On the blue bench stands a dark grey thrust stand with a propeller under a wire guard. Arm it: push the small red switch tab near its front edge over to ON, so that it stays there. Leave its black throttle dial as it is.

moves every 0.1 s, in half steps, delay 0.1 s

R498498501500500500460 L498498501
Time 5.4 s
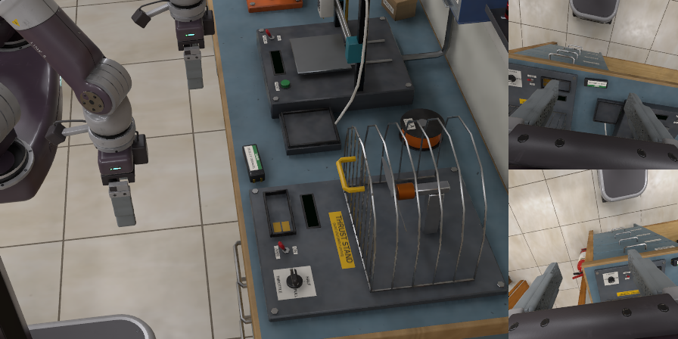C545 R435746484499600501489499599094e388641501 L457751574500600500488500599094e406650588

R508508508499500498460
R523524518500500496460
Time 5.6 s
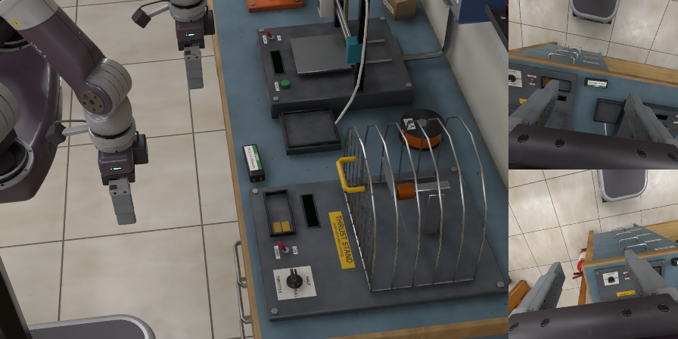C545 R435747484500600501489499599070e388641501 L457751574500600500488500599094e406650588

R540542531500500491460
R557556541501500487460
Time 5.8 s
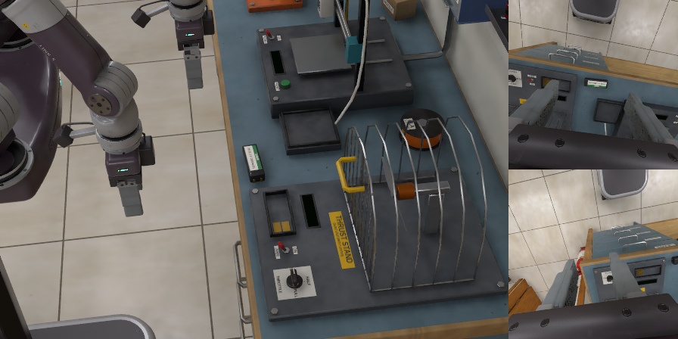C545 R438750487501600501489500599031e391641501 L456751574500600500488500599094e406650588

R567564547503500486483
R567566549503500486500
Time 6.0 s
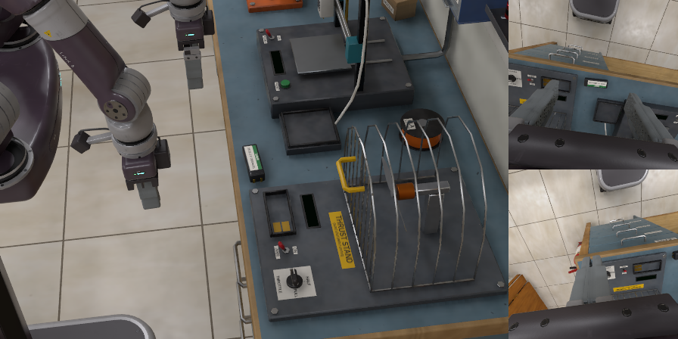C545 R443755490505600500489500599002e398644500 L457751574500600500488500599094e406650588

R567566547502500484500
R567566547502500484500
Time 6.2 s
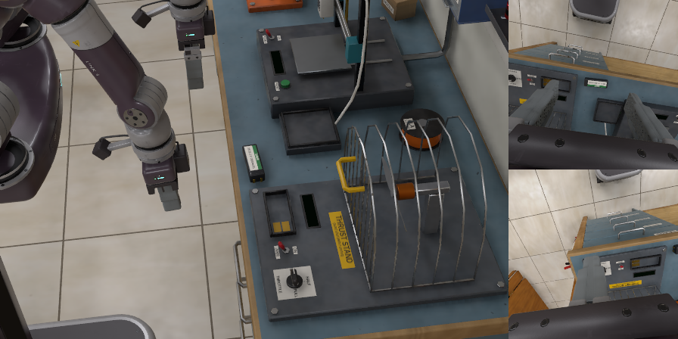C545 R451763495509600501489500599000e407647500 L457751574500600500488500599094e406650588

R567564547504500483500
R567564547504500483500
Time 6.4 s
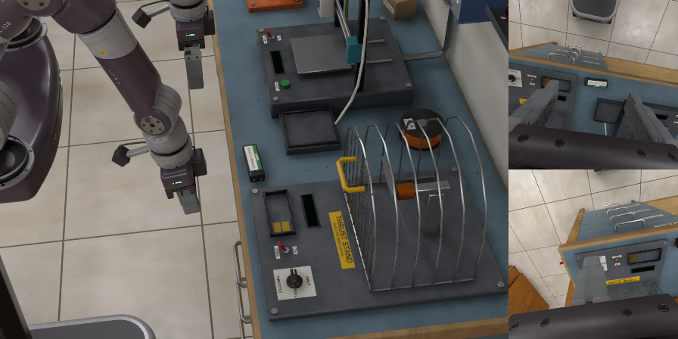C545 R458770500514599501489500599000e416653502 L457751574500600500488500599094e406650588

R567564547502500484500
R567562549502500484500
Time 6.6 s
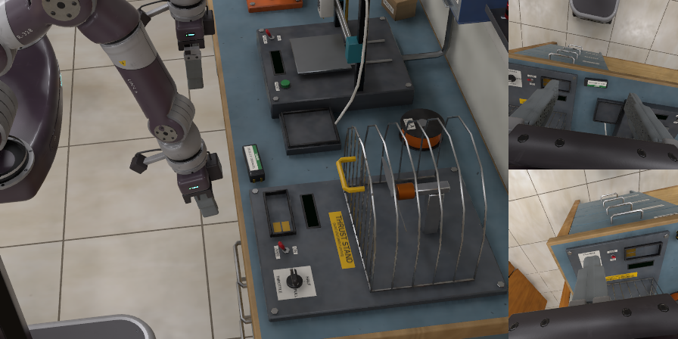C545 R467780506520598502489500599000e424659504 L457751574500600500488500599094e406650588

R567562549502500484500
R567560549502500484500
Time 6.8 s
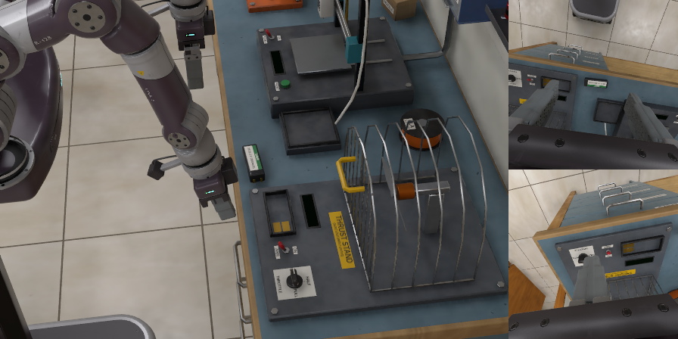C545 R474787511525597503489500599000e430666507 L457751574500600500488500599094e406650588

R559552544503500486500
R548542536501500488500
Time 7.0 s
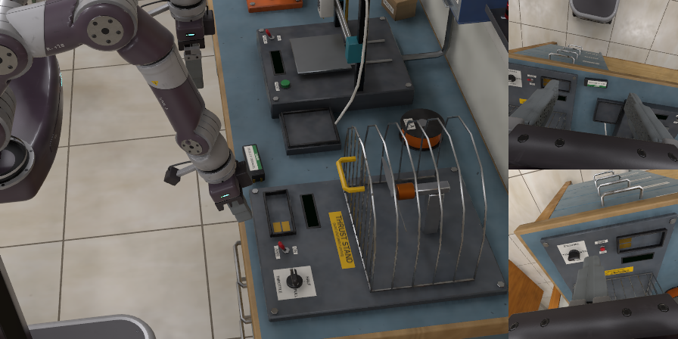C545 R481795516529596503489500599000e434674510 L457751574500600500488500599094e406650588

R530524524500500491500
R512506512
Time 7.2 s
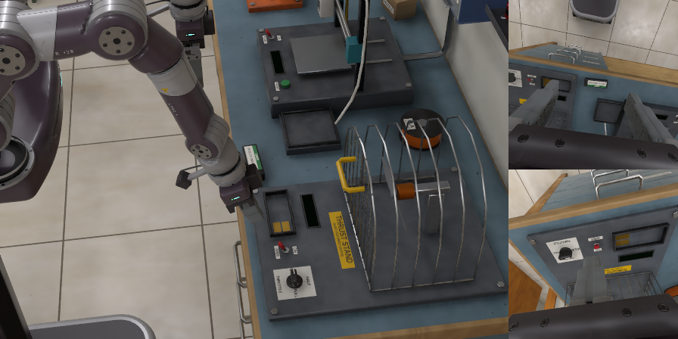C545 R485798519532595503490500599000e437680513 L457751574500600500488500599094e406650588

hold
hold
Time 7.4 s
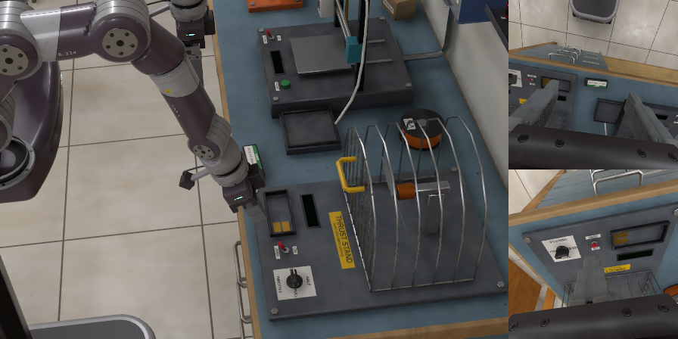C545 R487799520534594503489500599000e437682513 L457751574500600500488500599094e406650588

R500498500
hold
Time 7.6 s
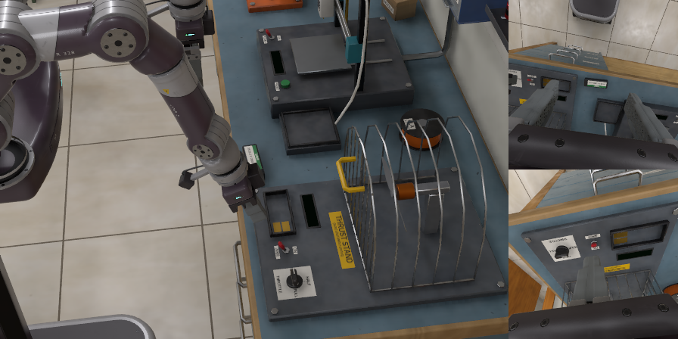C545 R487799520534594503489500599000e437682513 L456751574500600500488500599094e406650588

R498504501
R496528502
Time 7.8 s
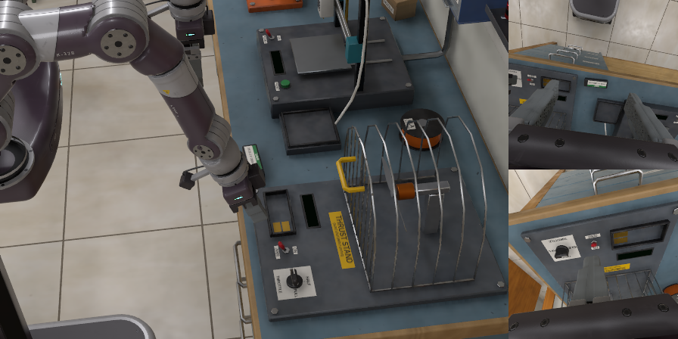C545 R487799520534594504489500599000e437682513 L457751574500600500488500599094e406650588

R496554500
R498566501
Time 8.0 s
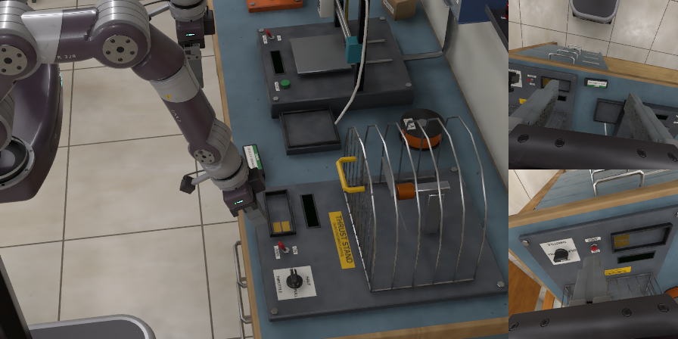C545 R487802520534594503489500599000e437685513 L457751574500600500488500599094e406650588

R500568500
R503560501
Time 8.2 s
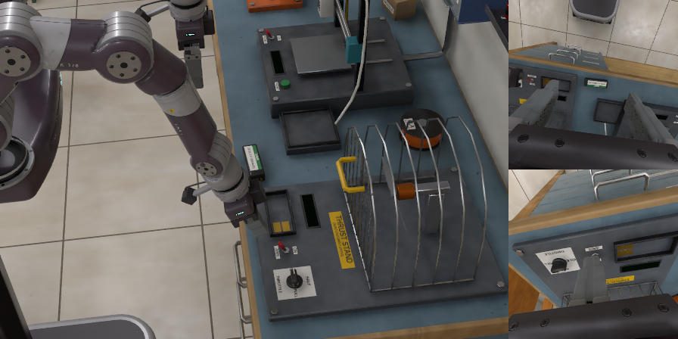C545 R487810520534594503489500599000e438692513 L457751574500600500488500599094e406650588

R507548501
R514532503
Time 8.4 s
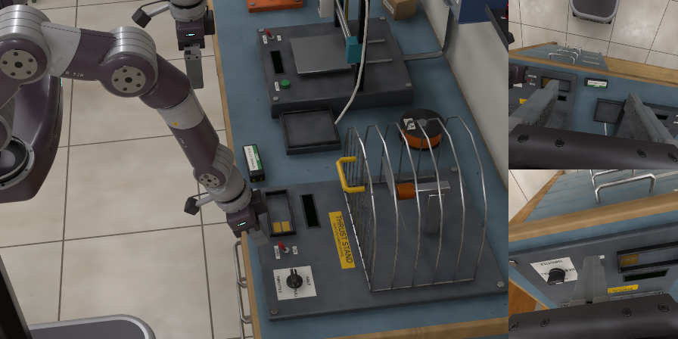C545 R488818520534594504489500599000e438699514 L457751574500600500488500599094e406650588

R521518504
R523508503
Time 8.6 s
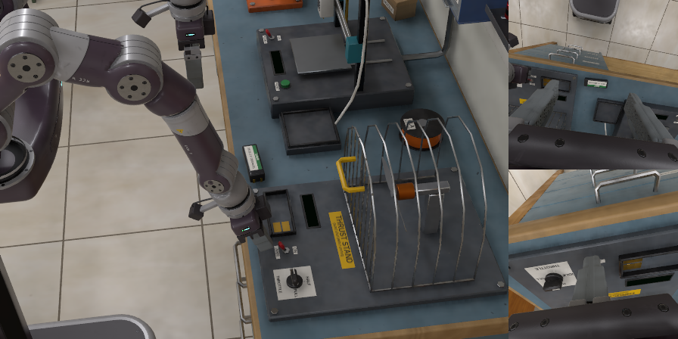C545 R489821520534594504489500599000e440703514 L457751574500600500488500599094e406650588

R523502503
R523498503
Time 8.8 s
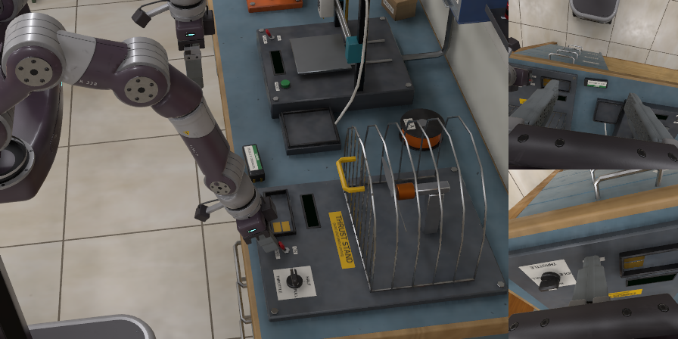C545 R493822521534594504489500599000e442705514 L457751574500600500488500599094e406650588

R520496502
R512498501
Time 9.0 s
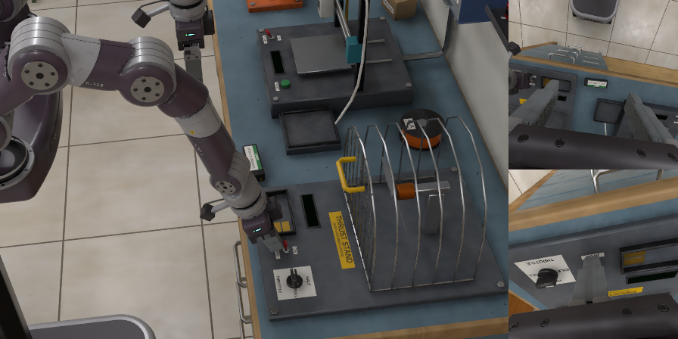C545 R495822521534594504489500599000e445705514 L457751574500600500488500599094e406650588

hold
hold
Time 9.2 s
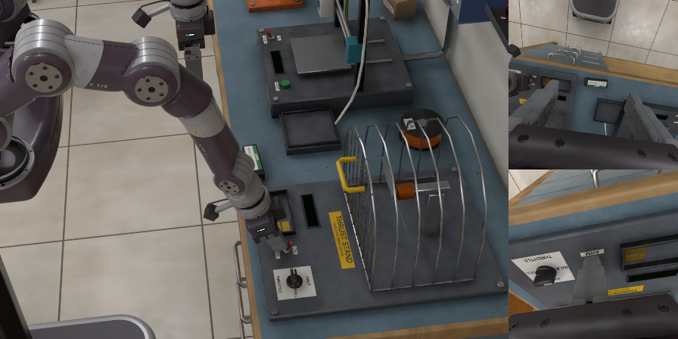C545 R496822521534594504489500599000e446705514 L457751574500600500488500599094e406650588

hold
hold
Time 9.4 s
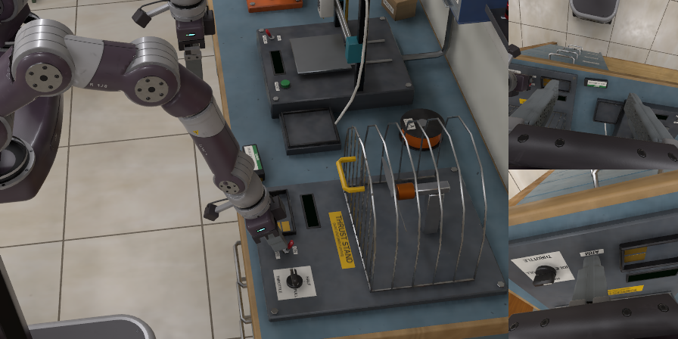C545 R496822521534594504489500599000e446705514 L457751574500600500488500599094e406650588

hold
R497496499
hold
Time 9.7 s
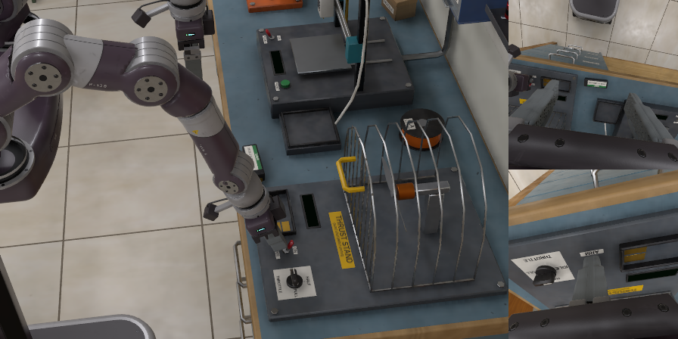C545 R496822521534594504489500599000e446705514 L457751574500600500488500599094e406650588

hold
R494496501500500500540
